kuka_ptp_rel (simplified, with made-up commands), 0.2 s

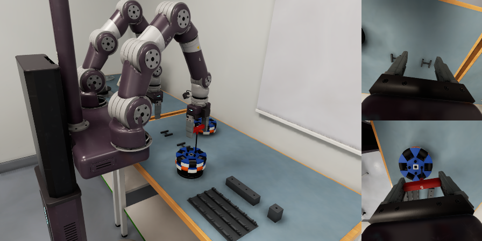R joints -12 16 22 112 0 30 91, 387 -121 190, 0 -1 -100, 98 19 -1, 83. L joints 0 25 7 130 0 17 0, 355 187 163, 0 0 -100, 1 100 0, 70. Torso joints 773. Base. Camera -246 -859 669, 54 73 -41, 81 -58 4

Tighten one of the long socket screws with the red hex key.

R: PTP_REL {A1 -0.08, A2 0.09, A3 0.10, A4 -0.33, A5 -0.36, A6 0.12, A7 24.30}
R: GRIP(73.5)
